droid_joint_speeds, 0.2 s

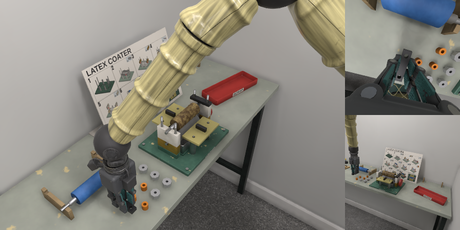R joints 133 -6 16 98 -13 -36 42, 752 -32 60, 0 0 -100, -27 -96 1, 19. Torso joints 605. Base. Camera 432 397 792, 29 -72 -63, -93 -37 0

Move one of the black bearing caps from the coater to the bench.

[-0.22, -0.06, -0.05, -0.03, -0.04, 0.20, 0.04, 1.00, 0.012, 0.000, 0.000, 0.00]
